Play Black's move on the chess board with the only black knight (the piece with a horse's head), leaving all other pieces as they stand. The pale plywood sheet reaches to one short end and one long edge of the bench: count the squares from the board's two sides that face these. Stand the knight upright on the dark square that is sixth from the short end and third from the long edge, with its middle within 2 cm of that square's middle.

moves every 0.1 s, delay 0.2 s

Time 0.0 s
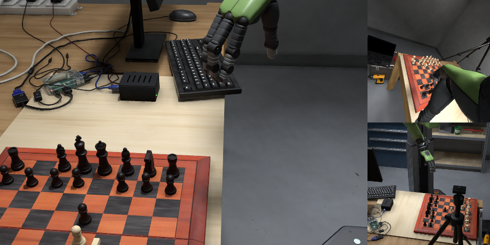C534 R524569393500600500423500436096t515488623i521606624m504606625r487607622e529455438

hold
Rm500498500
Ri498500500m500481499r500489501
Ri496500500m500456485r500458494
Ri495500500m502444462r502436467
Rm502457456r503448447
Ri498500500m502481468r502476456
Rr501496478
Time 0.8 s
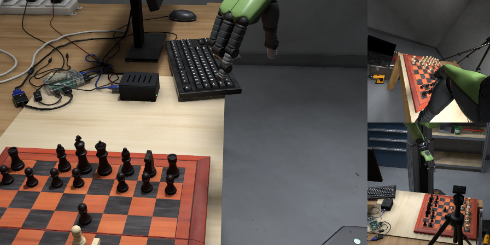C534 R524569393500600500423500436076t515488623i517605624m505553601r488551604e529455438

Rm500499494r500499493
Rt500501500i499499500m500500495r500500495
Rt500503501i500497501
R499499502499501500500t500511503i500490503m500500497r500500497
R498499504t500504501i500497501m500500499r500500499
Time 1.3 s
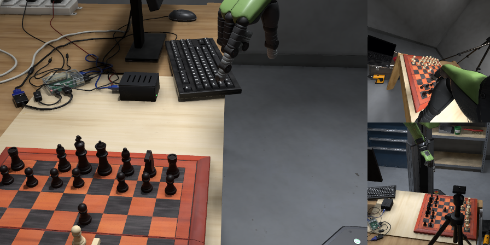C534 R524569393500600500423500436070t515489623i515604624m506544575r490540567e529455438

R497499505498502500500t500501500
R497499506497502500500t499500500i500499500
R496499507497503500500t500507501i500493501m500500498r500501498
R495499509496503500500t500503501i500501500m500500501r500501500
R494498510495503500500t501512502i500495501m500500499r500500499
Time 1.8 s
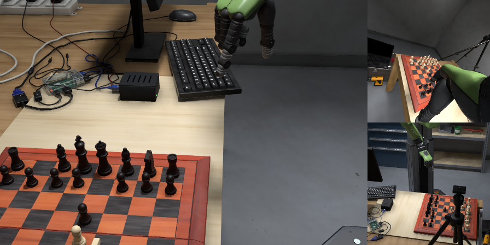C534 R523568395500600496421498439059t515495625i515594627m506544573r490540565e529458448

R493498510494504500500t500499499i500507498m500500501r500500501
R494499510494504500500i500504498
R494500509495504501500t500496498m500500501r500500501
R494500508495504501500t500500499
R494500508494505501500t500503499
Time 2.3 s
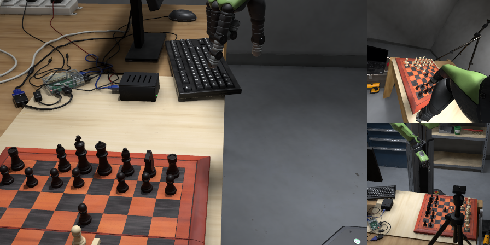C534 R520568400500599488417493444054t515499625i515593627m506543574r490541565e532464464

R494501508494505501500t500503500i500503498
R494501508494505502500t500505501i500502500
R494501507494504502500t500520500i500486501m500500498r500500498
R494502507494505502500t500503500i500501498m501500500r500500501
R495503506495505502500t500500499i500498498m500500501r500500501
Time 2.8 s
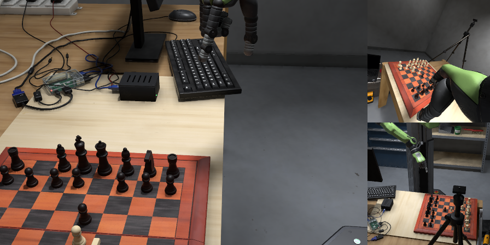C534 R516568403496597478413486452050t516503625i515593627m506544574r490540566e538476482

R494503506495505502500t500494499i500502497m500500501r500500501
R494503505495505503500t500507499i500501500
R494503504495505503500t500521498i500487500m500500497r500500497
R495504504495506502500t500504500i500495500m501500500r500499500
R494505503495506502500t500508500i500485499m500500499r500500499
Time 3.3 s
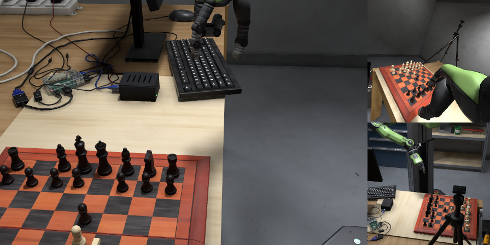C534 R513569406490595470410478462040t515511624i515589626m506544574r490540566e548493494

R493505502495506502500t500492501i500500499m500500502r500500502
R493505501496506503500
R493505500496506503500t500497500i500502500r500500501
R493506500497506502500
R493506499497506501500i499500500
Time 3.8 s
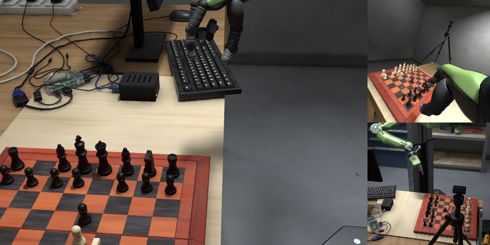C534 R509572407482591463408471474032t515514624i515580625m506543574r490540566e562515500

R493507498497506501500t500503500i500498500
R493507497498507501500t500510499i500491499m500500498r500500498
R492508497498507501500t500502500i500498500m500500499r500500499
R492507495498506501500t500513498i501487498m500500498r500500498
R491508495499506500500t500500501i500499501m500500501r500500501
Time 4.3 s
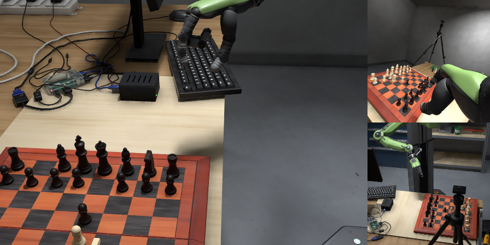C534 R506575407476589462406469485023t515521624i515574625m506544574r490540565e569529497

R491508494499506500500t500507499i501492499m499500500r501500500
R491508493500506499500t499497501i499502501m500500502r500500501
R491508493500506499500t500506499i500493499m500500499
R490509492500506498500t500499501i499500501m500500501
R490509492501505498500t501507499i501493499m500500499
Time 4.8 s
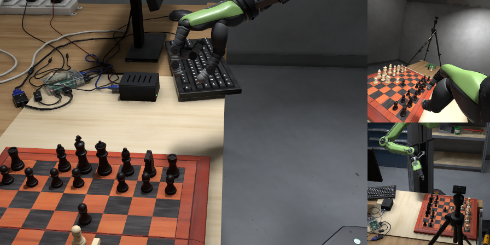C534 R501579404473589463405469496015t515525624i516569625m506543574r490540565e576545488

R490508492501505498500t500499500i500501500m500500501
R491508492501505497500t500498500i500502500
R491508492501505496500
R490508491502504496500
R489508491502504496500
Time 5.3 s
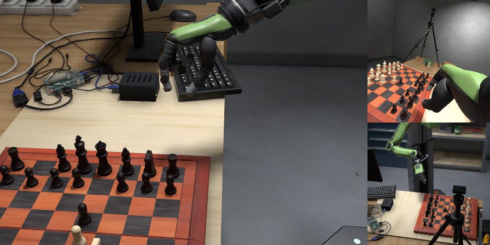C534 R496584400474591467404474504013t515527624i516567625m506543574r490540566e578556476

R489507491502504496500
R490507491502504495500
R490508490503503495500
R491508490503503494500
R490507490503503494500
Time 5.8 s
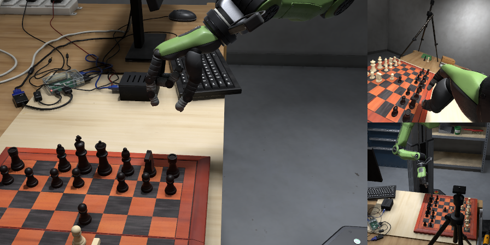C534 R491589395480594472402482510015t515526624i516568625m506543574r490540566e575563460

R490507491502503494500
R490508491503502494500
R491508492503502494500
R492507492502502494500
R494507494502502495500
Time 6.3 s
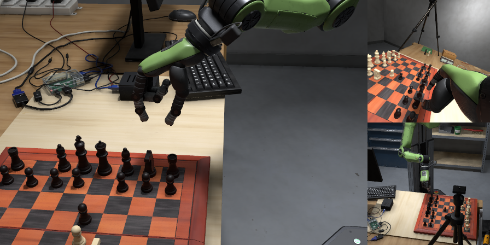C534 R486593391488597477401491514015t515526624i516568625m506543574r490540566e571564450

R495508495502501496500
R497508497502501496500
R498507497501501497500
R499505498
hold
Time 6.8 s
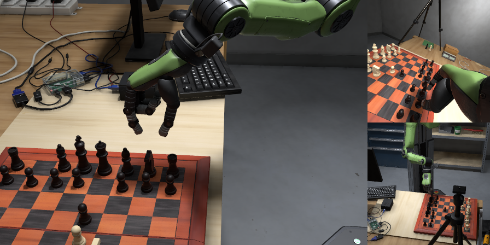C534 R484597388496598480401500516015t515526624i516568625m506543574r490540566e568564442

R500500500500500500500
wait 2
R500500500t500504500i500496500
R500501500
R500503500
R499505500t500504499i500496499
R499505500500499500500t501513496i501487496m500500497r500500498
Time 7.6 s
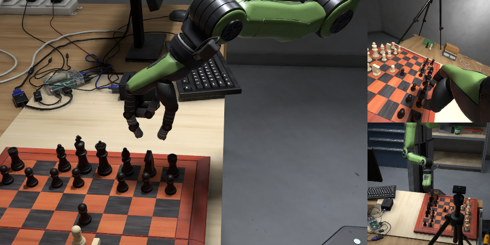C534 R484598388497598480401500516011t515528624i516566625m506543574r490540566e567564440

R498505500t500502500i500497500m500501500r500500501
R498506500t501508498i501492498m500500498r500500498
R499506500t499495502i499505502m500500502r500500501
R499505500t499494502i499506502r500500501
R499505500
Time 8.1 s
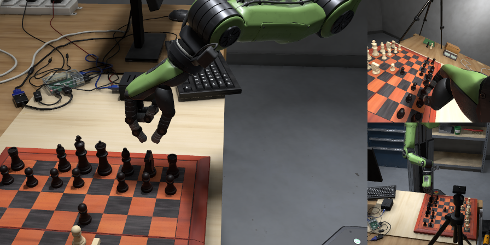C534 R483601388497598480401500515000t516536623i516558624m506544573r490540565e567564440

R499506500500499500500t500496501
R500506500i500501500
R500506501
R500506500500499500500
R500506500
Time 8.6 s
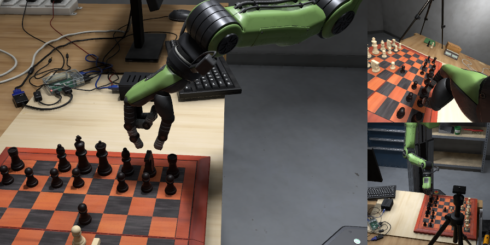C534 R483604388498598480401500515008t515530624i515564626m506544574r490540566e568564440

R501506500
R500505500500499500500
R500506500
R500506500
R500506500500499500500
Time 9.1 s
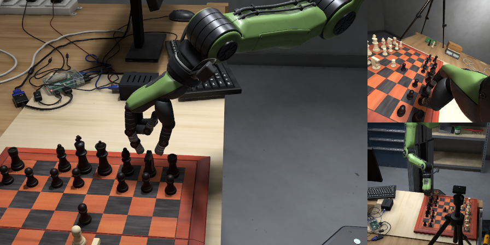C534 R483607388498598480401500513008t515530624i515563626m506544574r490540566e568564440

R500505500
R501505500
R501505500
R500504500
hold
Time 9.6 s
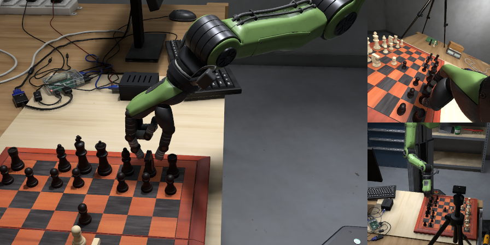C534 R483610388498598480401500512008t515530624i515563626m506544574r490540566e569564439

hold
hold
Rt500505500i500495500
hold
Rt500505500i501494500
Rt500504500i501494500
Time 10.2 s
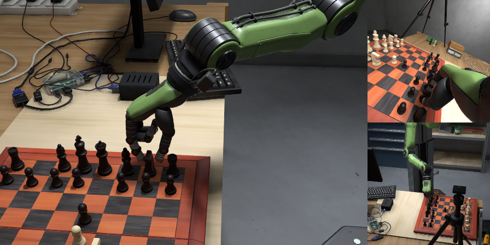C534 R483611388498598480401501512005t515532624i515561626m506543574r490540566e569564439

Rt500502499i500497499
Rt501506498i501493497m500500498r500500498
Rt501510496i502490496m500500497r500500497
hold
Rt501510497i501491497m500500497r500500497
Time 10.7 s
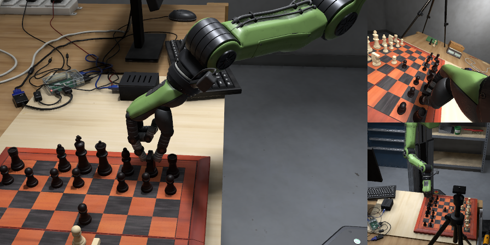C534 R483611388498598480401501512001t515535624i516557625m506544573r490540564e569564439

Rm500500497r500500497
Rm500500497
Rm500500497r500500497
hold
R500499500m500500497r500501497
R500498500
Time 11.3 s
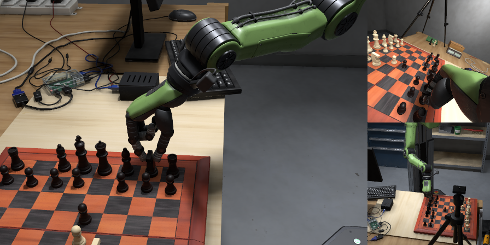C534 R483611388498598480401501512000t515535624i516557625m506544568r490540560e569564439

R500496500m500500497r500501498
R500494500
R500492500500501500500
R500491500m500501498r500501499
R500489500500501500500
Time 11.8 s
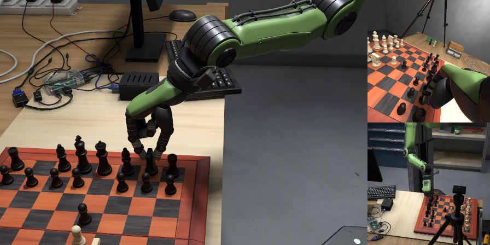C534 R483609388498598480401500512001t515535624i516557625m507544565r490541557e569564440

R500487500500501500500
R500486500500502500500
R500485499
R500485499500501500500
R499486497500501500500
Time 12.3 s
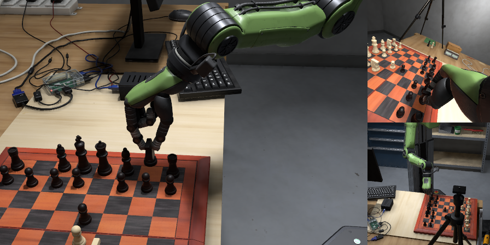C534 R483604388497598480401500515001t515535624i516557625m507545563r490542556e568564440

R497488495
R495490492
R494493490500498500500
R493496488500497500500
R492499488500497500500
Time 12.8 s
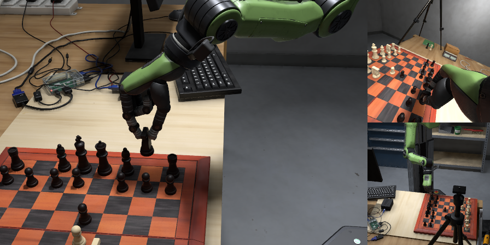C534 R481597387497598480401500516001t515535624i516557625m507545563r490542556e565563438

R492500488500497500500
R492500488500497500500
R492500488500497500500
R493500488500497500500
R493500488500497500500
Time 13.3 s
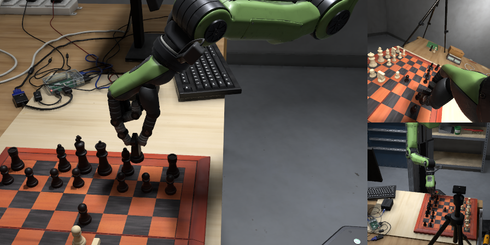C534 R477596380498598480401500510001t515535624i516557625m507545563r490542556e562561431

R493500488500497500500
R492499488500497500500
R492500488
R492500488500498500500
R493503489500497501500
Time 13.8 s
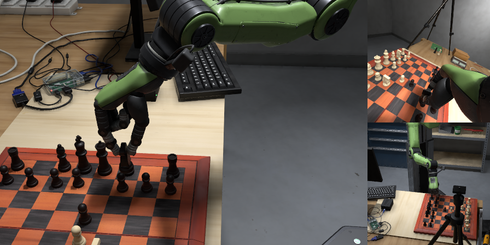C534 R474596374500598480400501506001t515535624i516557625m507545563r490542556e559559426

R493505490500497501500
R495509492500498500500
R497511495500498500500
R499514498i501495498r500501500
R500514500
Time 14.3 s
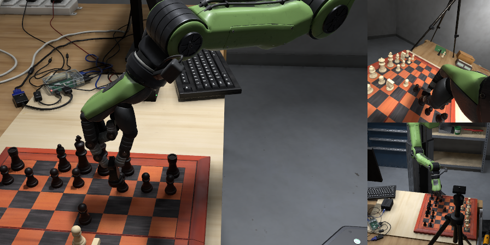C534 R470598369500598480400500501000t516539623i517553624m507545563r490542556e556556420

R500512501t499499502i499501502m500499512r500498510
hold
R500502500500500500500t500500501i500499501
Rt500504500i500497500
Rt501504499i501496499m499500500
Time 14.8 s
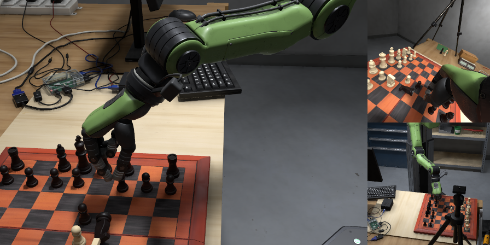C534 R470604369501598480400501500000t515539624i516554626m507544573r490540565e557556420

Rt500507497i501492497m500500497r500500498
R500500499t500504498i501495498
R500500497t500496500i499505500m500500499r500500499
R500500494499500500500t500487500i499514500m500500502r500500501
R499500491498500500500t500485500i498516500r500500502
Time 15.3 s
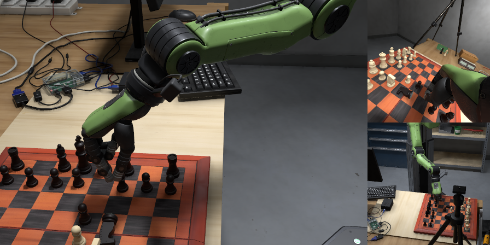C534 R470605369501598480400501500000t515540624i517551625m506544572r490541564e556556420

R499500489498500500500
R499501488498499500500
R500501487497499500500i500502500
R500501487497500500500
R500502488497500500500
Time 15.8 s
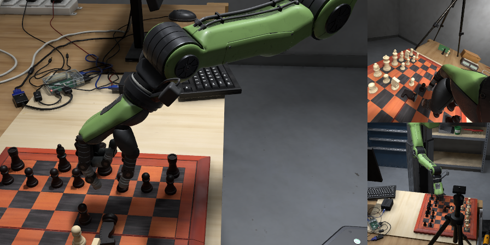C534 R469605363501597477400501499015t515525624i515568625m506544574r490541566e556554416

R499503489
R500503490498500500500
R500503490498500500500
R500506492498500500500
R500507493
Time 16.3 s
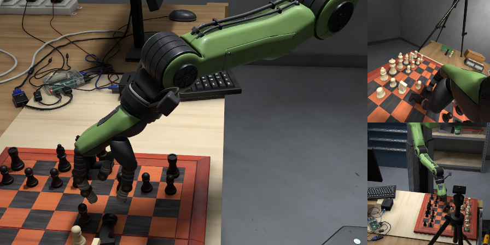C534 R469606357501596472400501498016t515525624i515568625m506544574r490541566e555553412

R500508494499499500500
R500508495499499501500
R500508496
R500508498499500500500
R500507498
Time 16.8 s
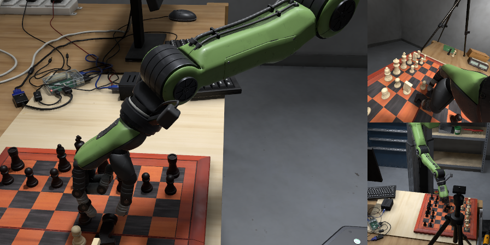C534 R469609354501596470400500497016t515525624i515568625m506544574r490541566e554551410

R500506500
R500503500
hold
R500500500
hold
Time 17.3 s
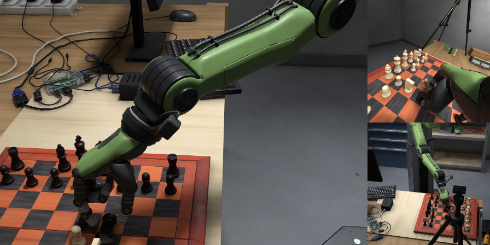C534 R469613353501595470400500497016t515525624i515568625m506544574r490541566e554551409

hold
R500501500
R500502500
R500503500
R500504499
R501506499499500500500
R501507499
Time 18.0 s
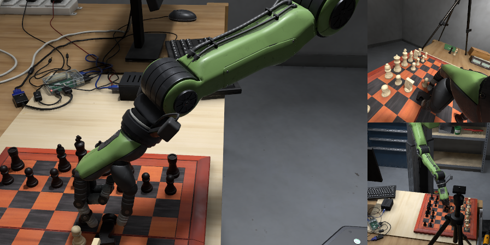C534 R469614353501595470400500497016t515525624i515568625m506544574r490541566e553550408

R501506500
R500505500
R500505500
R500504500
R500503500
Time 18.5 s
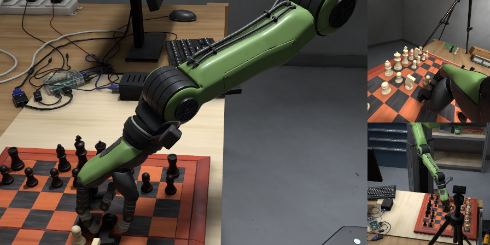C534 R469617353501595469400500497016t515525624i515568625m506544574r490541566e553549407

hold
hold
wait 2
R502500499499500500500
R503500499
R503500499
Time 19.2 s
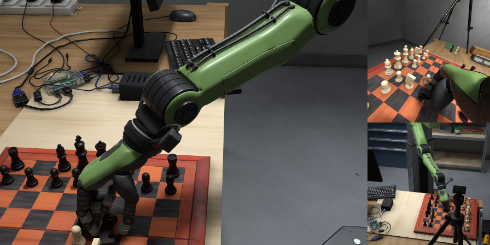C534 R469618353501595469400500497016t515525624i515568625m506544574r490541566e552549407

R502499499
R502500498
R503500498500499500500
R504500498501499500500
R504500498503496500500
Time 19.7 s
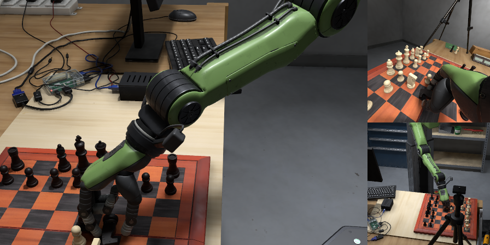C534 R470618352501595468400500497016t515525624i515568625m506544574r490541566e554550407

R503500498507491501500
R503499498511487502500
R503499498512485502500
R503499499512485502500
R503499499511485503500
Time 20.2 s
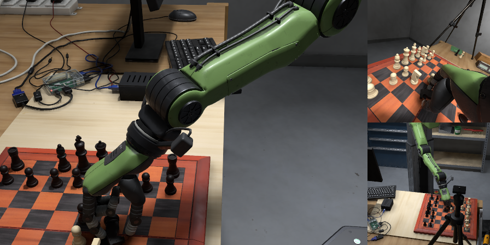C534 R472618352503598479401500483016t515525624i515568625m506544574r490541566e554549406

R504500500511485503500
R504500500510485504500
R503499501509485504500
R504500501509485505500
R504500501509485505500
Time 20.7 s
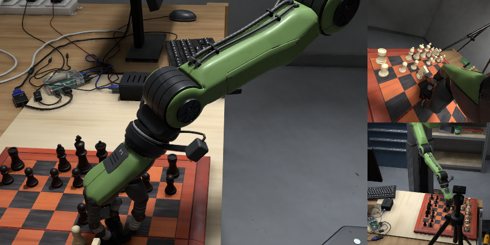C534 R474618353500600501410500456016t515525624i515568625m506544574r490541566e553548404

R505501501509485505500
R503500501508486506500
R503500501507487506500
R503500501505490505500
R503500501504492504500
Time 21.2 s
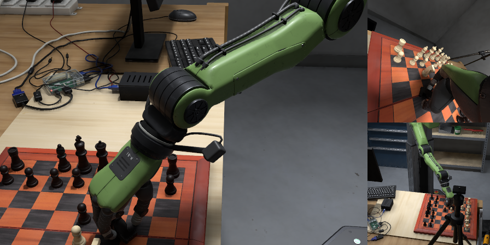C534 R475618354489599513423500436016t515525624i515568625m506544574r490541566e555550405

R501500500503495503500
hold
hold
R501500500500500500500
hold
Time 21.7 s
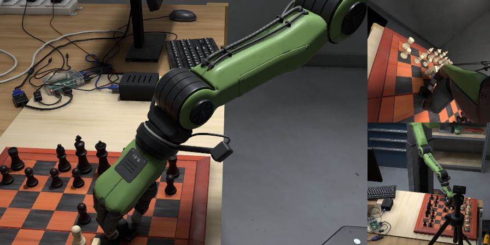C534 R475618354483597517430500428016t515525624i515568625m506544574r490541566e557552406

hold
hold
hold
hold
R499500499
R500501498
